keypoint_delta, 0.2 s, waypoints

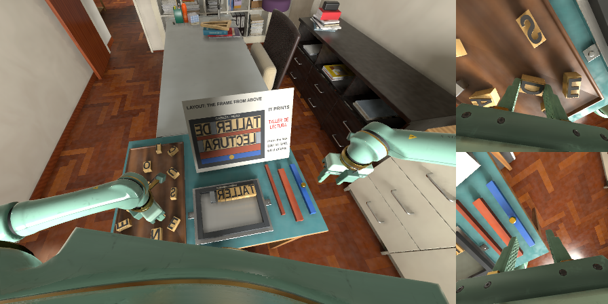R 345 524 246, 0 100 0, 99 0 -13, 50. L -253 620 162, 0 100 0, 74 0 -67, 41. Base. Camera 654, 0 83 56, 100 0 0

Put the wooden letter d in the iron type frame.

R500500500 L509466502492501508508501495 B500500500
